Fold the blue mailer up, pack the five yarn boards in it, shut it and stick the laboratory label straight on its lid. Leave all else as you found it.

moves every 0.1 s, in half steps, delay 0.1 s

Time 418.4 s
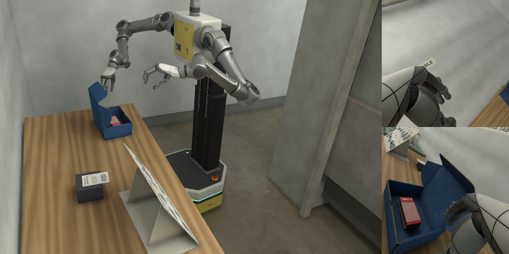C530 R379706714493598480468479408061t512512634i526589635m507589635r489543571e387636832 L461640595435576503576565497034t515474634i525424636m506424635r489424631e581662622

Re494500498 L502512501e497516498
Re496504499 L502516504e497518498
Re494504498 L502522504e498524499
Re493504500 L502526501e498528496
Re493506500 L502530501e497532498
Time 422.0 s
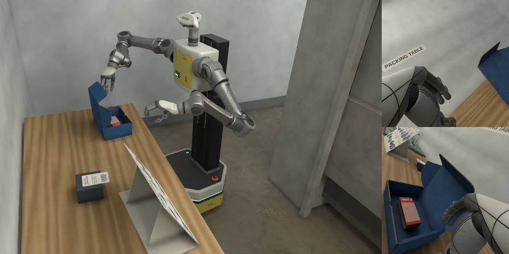C530 R379706715493598480468479407061t512512634i526589635m507589635r489543571e385656836 L461687596435576503576565497034t515474634i525424636m506424635r489424631e581707622

R500496500e506584492
Re508594488
Re510598481
Re515606474
Re520608463
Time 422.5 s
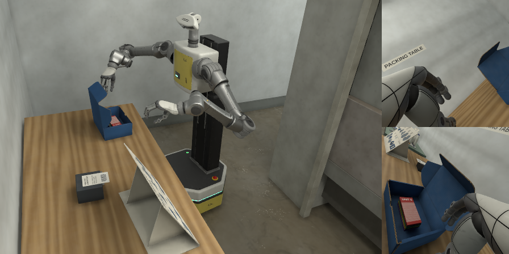C530 R379706714493598480468479408061t512512634i526589635m507589635r489543571e388679835 L461686595435576503576565497034t515474634i525424636m506424635r489424631e581708622

Re525612452
Re529612442
Re530598441
Re518556459
hold
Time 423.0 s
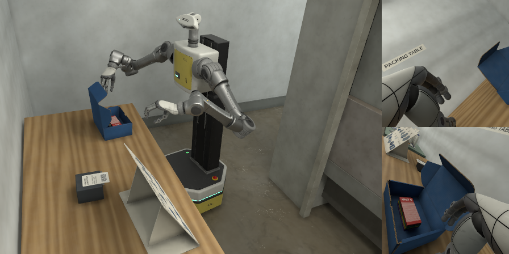C530 R379706714494598480468479408061t512512634i526589635m507589635r489543571e395707824 L461686595435576503576565497034t515474634i525424636m506424635r489424631e581708622

hold
hold
hold
R498498511494498501500t501504500i500496500m500497500 L488502514501502503500t500501500r500499500
R491498521489498502500t501507500i500493500m500493500 L475508524499504504500
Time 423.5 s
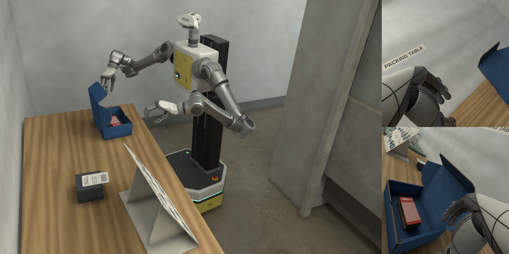C530 R379706714493598480468479408061t512512634i526589635m507589635r489543571e395709822 L461686595435576503576565497034t515474634i525424636m506424635r489424631e581708622

R485498531484496506500t502510500i500490500m500490500 L460512536500506507500
R480498534479494506500t502510500i500495500m500490500 L449512541502506508500
R476498532478494504500t500503500i500495500m500496500 L445514540502508508500
R472498527477496506500t500502500i500496500m500497500 L443514539501508510500
R474498521478496507500t500499500i499500500m500499500 L444516537501508510500
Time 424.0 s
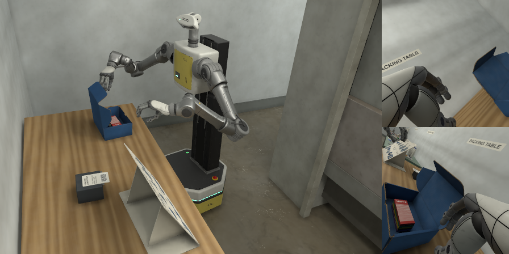C530 R374705721490593464474463411039t514523634i526578635m507578635r489543571e403712833 L448690605430571508571570493035t514475634i525424636m506424635r489423631e573714622

R476496515478494507500t500504500i499499500m500497500r500500499 L444514535501508510500
R477496509477494506500t500500501i500499500m500499500r499500500 L442516533501508510500
R478498504477496506500t500500501i501500500r500500501 L440518532501508510500
R479498498477500506500t500505499i500497500m500498500r500500499e528532494 L440518530502508508500
R478498493477502506500t500502499i500499500m500501500r501500500e526536486 L442516526502508508500
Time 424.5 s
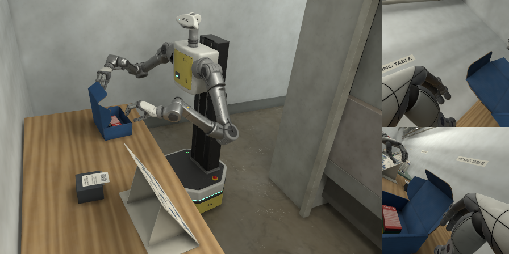C530 R367704723486583446480444420036t514523635i526577635m507576635r489543571e412717839 L432694614425565514564576489035t514475634i525424636m506424635r489423631e560722623

R477496487477502506500e520532480 L441516523501508510500
R472492484477502506500r500500501 L441516523501508510500
R470492480477502506500 L438516521502506508500e438522510
R469494475477502506500 L437516518501506506500e436518510
R471494471478502507500 L440514515501504506500e441512506
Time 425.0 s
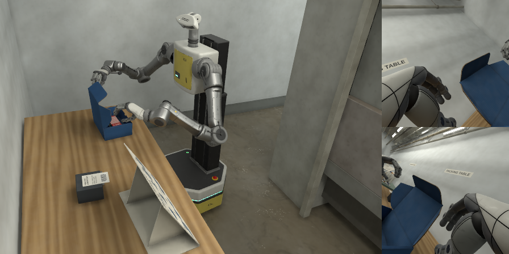C530 R359703718481569430483428433034t514525634i526576635m507577635r489543571e416724835 L416699620422559520558581486035t514475634i525424636m506424635r489423631e546727624

R474494473479504506500 L449510512501504506500e450506503
R483496479485502504500 L461508508499504504500
R488494482489502502500 L471502507499502504500
R501496481 L480500513
R512498479 L487498520
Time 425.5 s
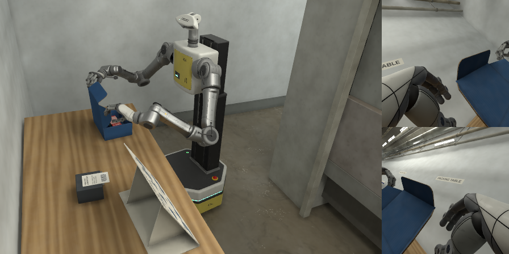C530 R353702711478558421484418445034t514525634i526576635m507577635r489543571e416728828 L404702623421556523554583484035t514475634i525424636m506424635r489423631e534729625

R514498478 L490496522500500500500
R514498478 L492498523
R513498480 L490498522
R513498480 L490498522
R512498482 L490496522
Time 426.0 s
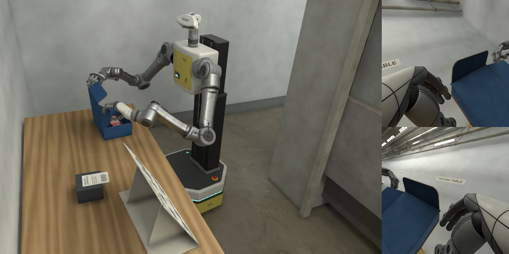C530 R357702706478558421484418445034t514525634i526576635m507577635r489543571e417732822 L401701628421556523554583484035t514475634i525424636m506424635r489423631e530731628

R512498482 L491496521
R513500484 L491498521
R513500484i500501500 L491498518
R510498485 L492498516i500499499
R509498487 L494498516
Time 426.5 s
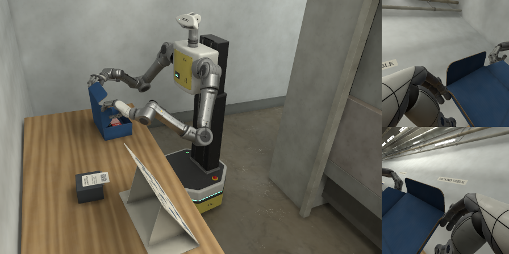C530 R359702701478558421484418445034t514525634i525575635m507577635r489543571e418735816 L398701632421556523554583485034t514475634i525425636m506424635r489423631e527733631

R508498488 L496498514i500497500
R508498491 L497498512
R506498494i501502501 L497498508
L499498504i500496501
Ri501503501
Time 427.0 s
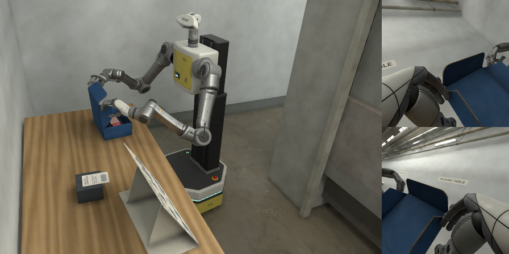C530 R360702699478558421484418445034t514525634i525575635m507577635r489543571e418736813 L397701635421556523554583485034t514475634i524426635m506424635r489423631e525734632

Li501495501
hold
R504498498i501503500 L501498503
R506500494 L498498506i501495501
R507500493i501504500 L497498508
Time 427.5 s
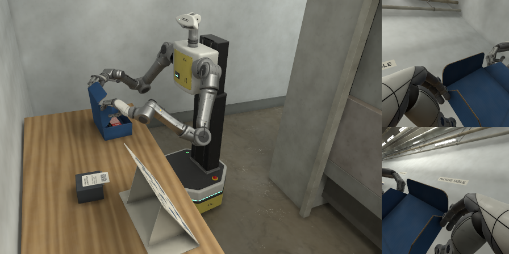C530 R360702698478558421484418445034t514525634i525575635m507577635r489543571e418736813 L396701635421556523554583485034t514475634i524425635m506424635r489423631e525734632

R507498493 L496498509i502494501
R506498494 L500500507
R507500500i502503501 L504502505
R512502503i502504501 L510502507i501494501
R516504506 L512504511
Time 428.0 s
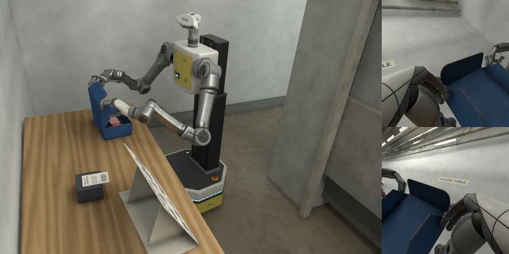C530 R362702698478558421484418445035t514525634i526576635m507577635r489543571e419737812 L396702637421556523554583485035t514475634i525423635m506424635r489423631e524734633

R519506508i501503501 L515506510i501496501
R522508510 L518508512
R526510512 L522510514i500497501
R527512513i500501500 L525512517i500499501
R529514514e527510513 L528514516
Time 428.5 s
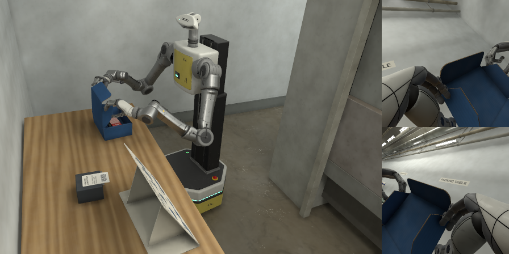C530 R366704700478557421484418445035t514525634i526578636m507577635r489543571e423739814 L401704639420556523554583485036t514475634i525421636m506424635r489423631e528736635

R528514516i501500500e527510513 L529516514
R526514515i501500500e523508515 L526514515i500501500
R523514513i500499500e519506515 L522514514
R516510508e512504511 L515510510i500502499
R507504504e505500503 L508504506
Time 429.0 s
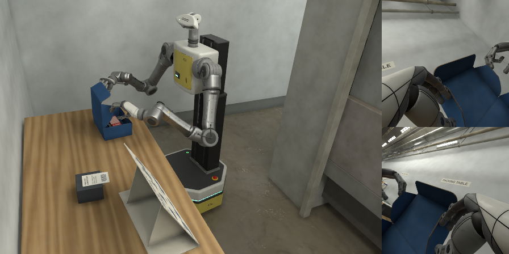C530 R372708703478558421484418445035t514525634i526577636m507577635r489543571e430741818 L407707643420556523554583485036t514475634i525422637m506424635r489423631e536739639

Re500498500
hold
Li500501500
hold
hold
L500500500r499499501
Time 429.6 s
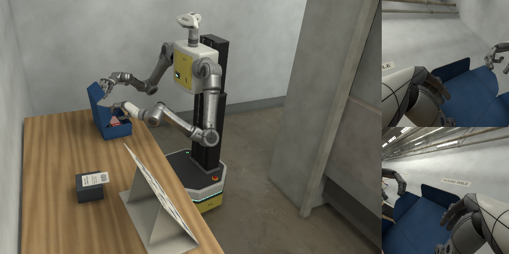C530 R373708704478558421484418445035t514525634i526577636m507576635r489543571e431741819 L408708643421556523554583485035t514475634i525424636m506424635r489424631e537739639

hold
hold
R502498504t500499501 L504498501i500499500
R502498516501496496500t499495500i499504499m500504500 L514496493504504498500t499504500i500496500m500496500r500495500
R498500528499494490500t499495500m500505500 L524496485509506494500t499505500i500495500m500495500r501493500e519484474
R495500537499490483500i500504500 L530498477516510491500r501495500e526476464
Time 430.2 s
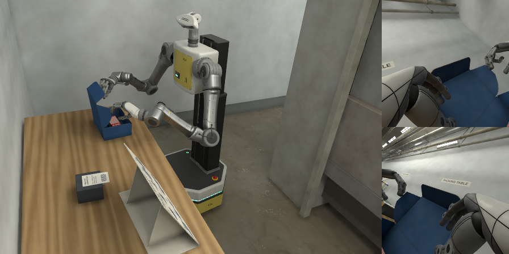C530 R373708705479558421484419444037t514524634i526577635m507577635r489543571e431741821 L408708643421556525554583485037t514476634i525423636m506423635r488422632e538738638

R492498538500488478500 L529498474519512489500r500499500
R488496533501488477500 L520496470520512487500
R486496524501488477500 L510496473520514487500
R482494519501486477500 L504494472520514487500
R480492516499486476500 L502494472520512487500
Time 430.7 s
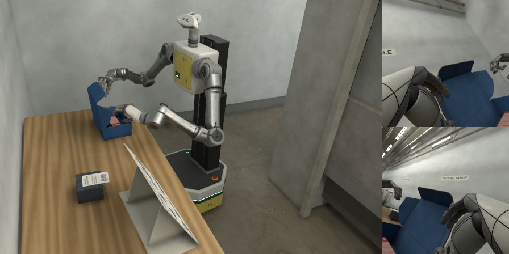C530 R371709713496560420475422443045t514520634i526582635m507581635r489543571e423730834 L414708637429558539560579492044t514480634i525419636m506419635r488418632e543731628

R480492513499488476500 L499492473519512489500
R481492511500488478500 L497492476519512489500
R479492510500488478500 L493492478519514486500
R478492507501488477500 L491492477519514486500
R477490502501486477500 L490492479519512489500
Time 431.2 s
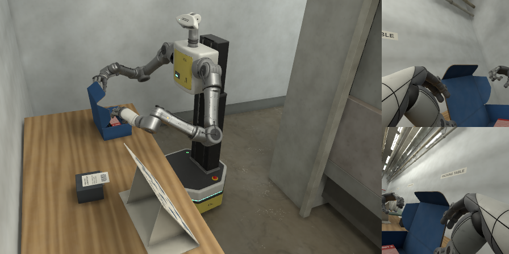C530 R366707716520558421465429439045t514520634i526582635m507581635r489543572e415722836 L414706630443556560569572498044t514480634i525419636m506419635r488418632e538725622

R478490500501486477500 L489492483519512489500
R479490498501488477500 L490492486520512487500
R481490497501488477500 L489492488520512487500
R483490493501488477500 L485492490519512489500
R483490493501488477500 L484492492519514489500
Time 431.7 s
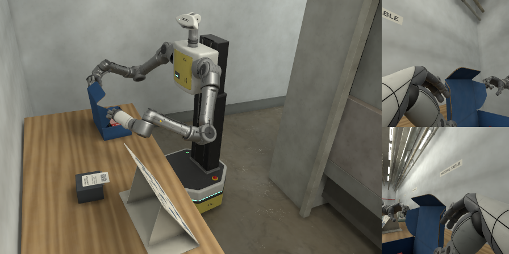C530 R361704716541551425458437435045t514520634i526582635m507581635r489543572e408719830 L411704626456549575577564503044t514480634i525419636m506419635r488418632e529720618

R482490491501488477500 L483492493519514486500
R482488491498488477500 L481490492519512486500
R483490489498488477500 L481490490519512489500
R482490488501488477500 L481490490519512489500
R481492485501488477500 L478490490520512487500
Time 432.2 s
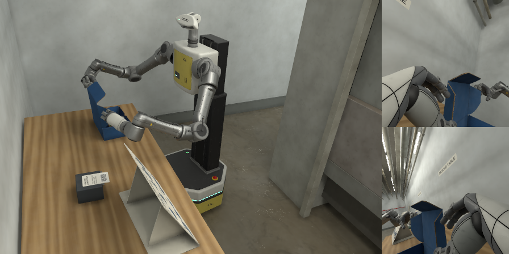C530 R356702714559540430453446430045t514520634i526582635m507581635r489543572e401717822 L407702624471539588584554503044t514480634i525419636m506419635r488418632e517715616

R479492484501488477500 L475490491519512486500
R479494481500488478500 L473494490518512488500
R478494478500488478500 L471494490519512489500
R479496470501490481500 L463496497517510489500
R483498460500492486500 L459496504513508492500
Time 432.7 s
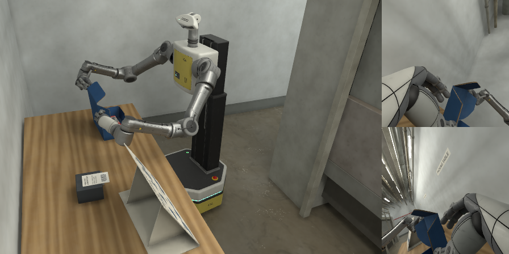C530 R351700709574526438451457424045t514520634i526582635m507581635r489543572e394714810 L400699621486524596590544502044t514480634i525419636m506419635r488418632e503709616

R489498459501494491500 L462496511508506496500
R495498463502496494500 L470496513505504496500
R505498470 L480498520
R515496474 L486498524
R518496476 L490498527
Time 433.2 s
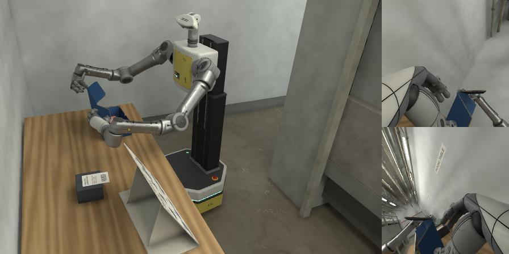C530 R348700700579519442452461421045t514520634i526582635m507581635r489543572e390711799 L391699623492517598592539501044t514480634i525419636m506419635r488418632e491704618

R518498476 L491498525
R514500478 L489498524
R513498480 L490500522
R512496482 L491498521
R514498483 L493498522
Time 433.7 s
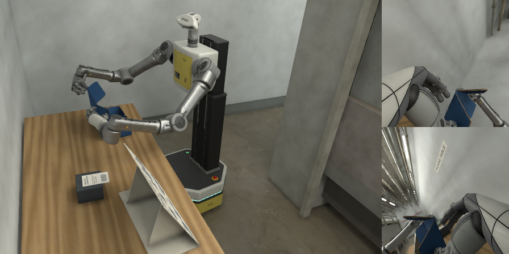C530 R351700694579520442452461421045t514520634i526582635m507581635r489543572e391712796 L387699630492518598592539501044t514480634i525419636m506419635r488418632e490706620

R514498483e498498489 L493496522e491496503
R514498483e498498489 L492498519
R512498486e498498489 L494498516t500499500
R511498488t500501500 L496498514
R509496489 L497498512
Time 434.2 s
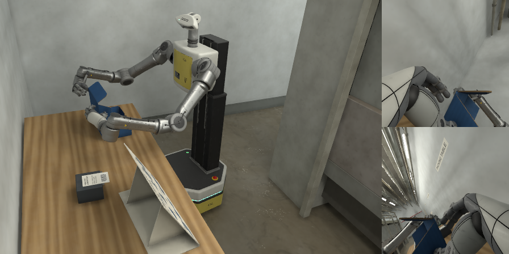C530 R354700689579520442452461421046t513519634i526582635m507581635r489543572e391713795 L385699634492518598592539501045t513481634i525419636m506419635r488418632e489707621

R508498491t500502500 L495498511t500498500
R506498494
Rt500503500
Lt500497500
hold
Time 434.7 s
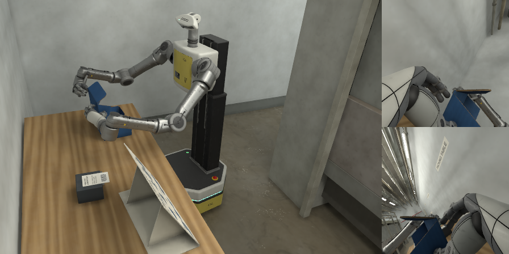C530 R355700687579520442452461421046t513519634i526582635m507581635r489543572e391713794 L384699636492518598592539501045t513481634i525419636m506419635r488418632e489707622

hold
R507494500496502507500 L506492506496500509500
R512490501491502513500t500503500 L509488508491502518500t501497500
R515490503488502518500 L512488511488502521500
R518492505488500521500 L514490512488500521500
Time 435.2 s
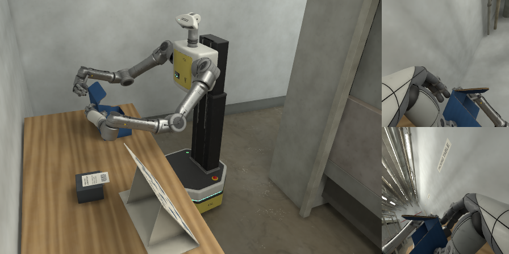C530 R356699687578521441453459422045t514520634i526582635m507581635r489543572e392714794 L384699636492519598591542499045t513480634i525419636m506419635r488418632e489708622

R523496508488500521500 L519496515488500521500t501497499
R527500510488500521500 L523500515488500521500
R529502514487500523500 L528502516489500524500
R531504515486500524500 L529504517488500526500
R532506517483500525500t500501500 L531506518487500527500
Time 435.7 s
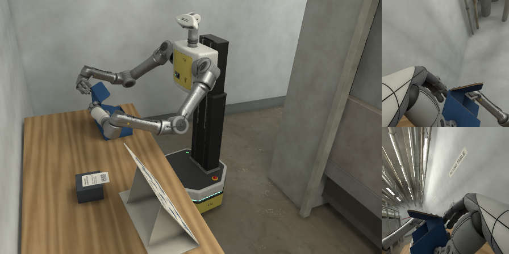C530 R360699689573530438462443427044t514521634i526582635m507581635r489543572e395718796 L388698639487528595581558494044t514479634i525419636m506419635r488418632e493712623

R533508515483500525500i500499500 L531508518487500527500
R532510514485500526500 L531512518487502527500t500499500
R532512514484500528500t500499500 L530514520485502526500
R528514512485500526500i499498500 L528514519485500526500t500500501i500501499
R527514510486498524500t500499500 L525514517488500526500i500502499e515518510
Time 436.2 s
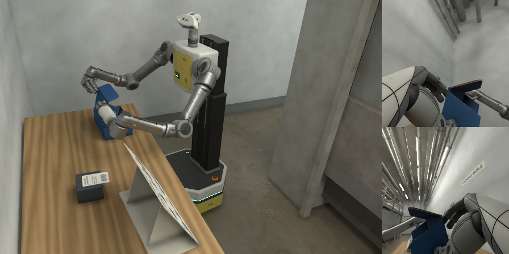C530 R368701694564538433479425437044t514522634i526582636m507581635r489543572e401724799 L396701643479537591563576484043t514478633i525418636m506419635r488418632e498719626

R522512510488498521500i500498500 L520514513490502522500t500501501
R517512507490500515500 L515510510492502516500
R511508505494500508500t500499500i500498500 L510506507494500508500i500503500
R506504502i500498499 Lt500501500
Lt500502500
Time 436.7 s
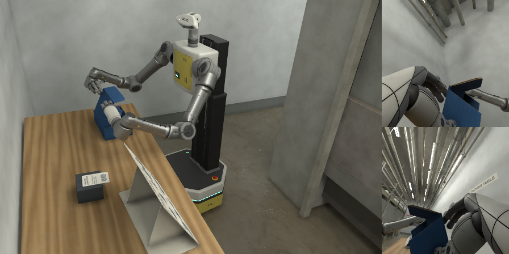C530 R372704696557542430492417444044t514521634i526582636m507581635r489543572e405728800 L401704646473541587551583477044t514479634i525418635m506419635r488418632e502722628

hold
hold
hold
R506504502497500505500 L506502506498500506500
R512506503494500508500i500499500 L511504509495500511500
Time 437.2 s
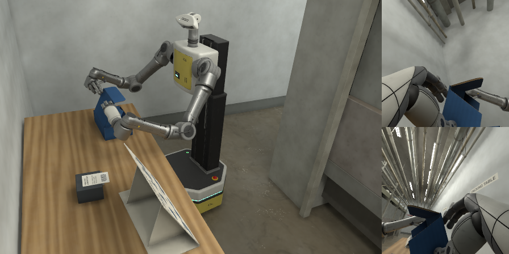C530 R372705696558542430492417444044t514520634i526581635m507581635r489543572e405728800 L401704646473541587551583477044t514480634i525419635m506419635r488418632e502723628

R517510507491500513500e509508504 L515508510493500514500
R519512510490500519500i500499501 L518512512490502519500
R521514512487500523500 L520516513490502522500i500501501
R522516510487500523500 L520516513489500524500i500500501
R521518509487500523500 L519518510487500523500
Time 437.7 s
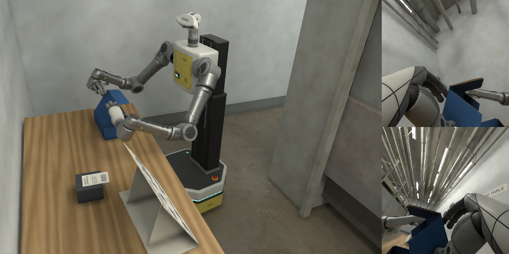C530 R376708698551544426505413451045t514520634i526580636m507581635r489543572e408730801 L405708648466543584537588470044t514480634i525420636m506419635r488418632e504726630

R519518510487500523500 L519518510487500523500
R518520509487500523500 L518518512486500524500i500500499
R518522509486498524500 L518518512489500524500
R518522509487498523500i500500499 L517520511489502524500
R517520507488500521500 L515520510488502521500t500499500
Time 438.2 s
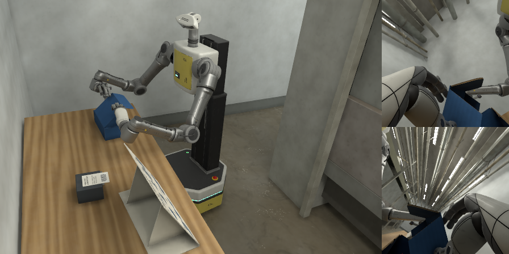C530 R380713700541545421524411462045t514520634i526581636m507581635r489543572e413734802 L409713650457544579518590460045t513481634i525419635m506419635r488418632e508730634

R516518506490500519500 L513520509490500519500
R513516506489500517500 L512518508491500518500
R509514504491498513500 L507514507493500514500
R508508503493498510500 L506510506493500510500
R504504501
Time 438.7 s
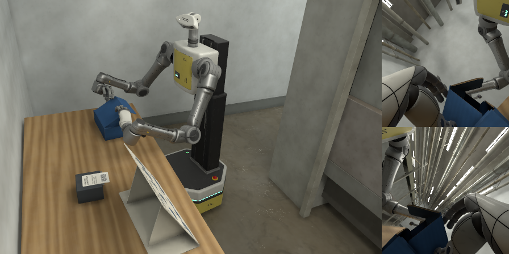C530 R383717702534544417538413469045t514520634i526581635m507581635r489543572e417737802 L411718651450543575504588452045t514480634i525419635m506419635r488418632e510733637

hold
R503498499500500500500 Lt500499499
hold
Ri500499501
Rt500501501
R500498500t500498500i500502500m500502500 L502496501t500501500i500497500m500497500r500498500
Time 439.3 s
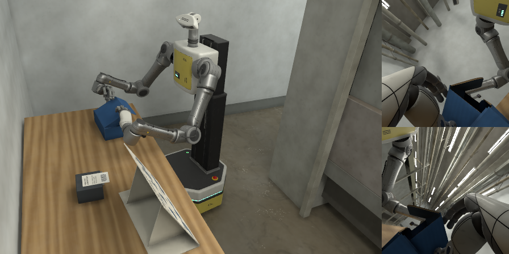C530 R383718702534544417539413470045t514520634i526581636m507581635r489543572e418738802 L411718651449543575503587451045t514480633i525419635m506419635r488418632e510734637

R494488501t499494500i500507500m500506500 L498488492t499504500i500494500m500495500r500496500
R488476504t498489500i500512500m500509501 L494476479
R476468508t498487500i500514500m500510501 L498468470501500498500t499504501i500498500
R468466512503500499500t498490499i500512499m500511500 L505462467502498494500t500501501
R457468517507500500500t499493499i500506499 L513464470503494488500
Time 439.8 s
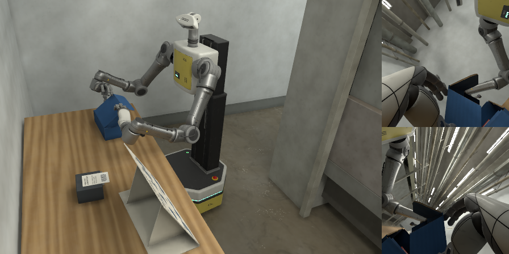C530 R379713703534544417539413470070t512508634i526595636m507592636r489543572e415736802 L411713647450543575504588452055t513485634i525413635m506414635r488414632e508731635

R451474520510502499500i500502500 L518468473507490483500
R449482512512502501500t500499500m500502500 L519472479508490481500
R452490500514500500500 L518476481508490481500
R455496485517500499500 L513480487508488481500
R457500471520502499500 L512484496506488480500e529496486
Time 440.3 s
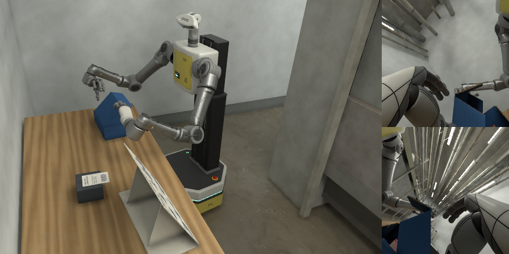C530 R366709705534552422538416461079t511503634i526599636m507599636r489543572e404727801 L414706640451548573522588458054t513484634i525414635m506414635r488414632e513729630

R455504463522502500500 L511484505506490480500e529496486
R453506459521502502500 L513486506508490481500
R457510457521502502500 L515488510508490481500
R460512455522502500500 L517488511507490483500
R469514456522502500500 L518488512505488482500
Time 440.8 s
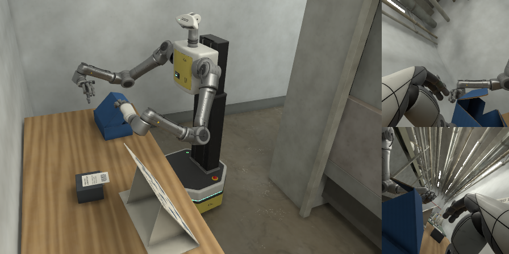C530 R354712695535565433537425446079t511504634i526599636m507599636r489543572e393716792 L417703642454552571542584466054t513484634i525414635m506414635r488414632e522728626

R479518460521502502500 L518488512506488480500
R491520463521502502500 L520490513508490481500
R502518468521502502500 L518490512508490481500
R512518467519502501500 L516490513508490481500
R518518466519502501500 L514492512506490480500
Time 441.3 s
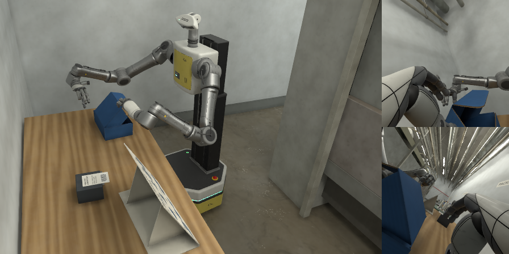C530 R350717686535577446536436432079t511504634i526599636m507599636r489543572e388707781 L421700644456557570560576475054t513484634i525414635m506414635r488414632e531727624

R521520461519502501500e498488474 L511494512505490482500
R523520458517502499500e497488472 L509494511505490482500
R528522454517502499500e502490465 L507494512508488481500
R529524452517502499500 L504494512508488481500
R529524449518502502500 L501494513506490480500
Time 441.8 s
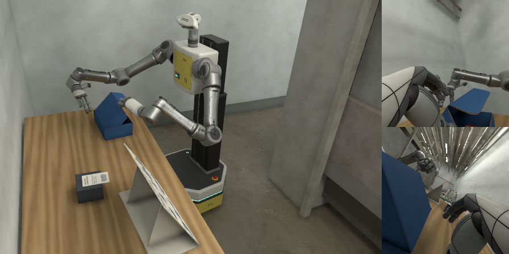C530 R356723675535584459534448422079t511504634i526599636m507599636r489543572e387705774 L424699647460560570574565486054t513484634i525414635m506414635r488414632e538724621

R526524450518502502500 L497496515506490480500
R528524451517500499500 L496494517506490480500
R527524456514500500500 L496494521505490482500
R531526461512502501500 L496494524505490482500
R535526466507502500500 L495496523506488480500
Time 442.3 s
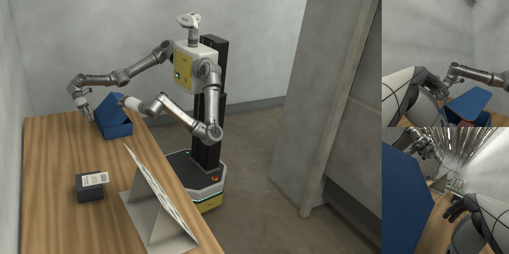C530 R363731662535589472534460415079t511504634i526599636m507599636r489543572e389702762 L423698651465563570586551497054t513484634i525414635m506414635r488414632e539720617

R533524472504500501500 L495496523507490483500
R531522475 L494496520506492484500
R525516481502500501500 L495496518503494488500
R520512487502502501500 L496496514503494492500
R512504496
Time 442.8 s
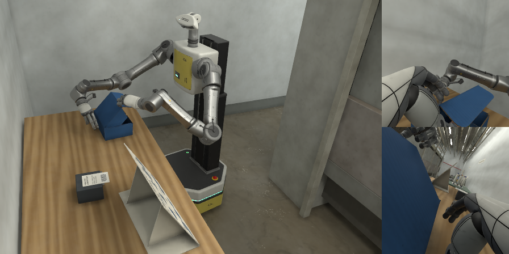C530 R370737654535590476534463413079t511504634i526599636m507599636r489543572e393705757 L421697656469564570592538506054t513484634i525414635m506414635r488414632e537718616

R506500502500500500500
L501498503498500499500
hold
hold
hold
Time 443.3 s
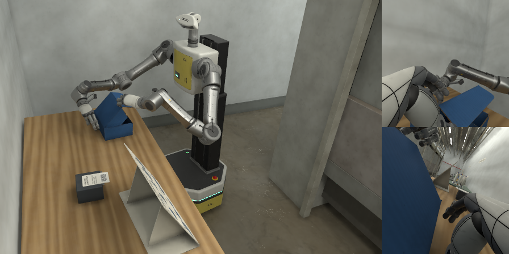C530 R371737654535590476534464413079t511504634i526599636m507599636r489543572e393705756 L421697656469565570593537507054t513484634i525414635m506414635r488414632e536718616

hold
R499498504
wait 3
R504498505 L493494510
R506498506 L487488516
R506498509500502500500 L482486519500502500500
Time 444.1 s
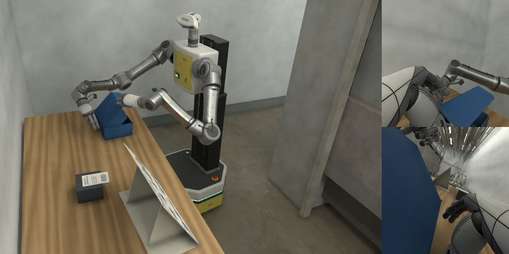C530 R371737654535590476534464413079t511504634i526599636m507599636r489543572e393706757 L420697657469564570593537507054t513484634i525414635m506414635r488414632e535718616

R508496510 L482490519
R511498509500502500500 L482494519
R512498508 L482496519
R510498507 L482498519
R508496506500502500500 L481500518
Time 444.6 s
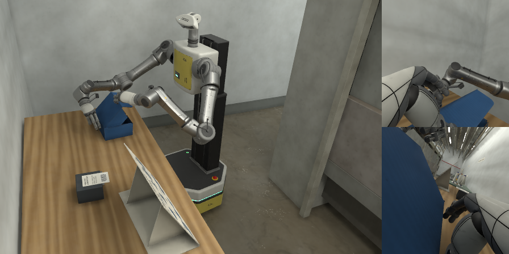C530 R373737656535591476532464413079t511504634i526599636m507599636r489543572e394708760 L415695661470564570593537506054t513484634i525414635m506414635r488414632e529718616

R508496506 L481502518
L482504517
R504498505 L484508513
L488512511
L494512508
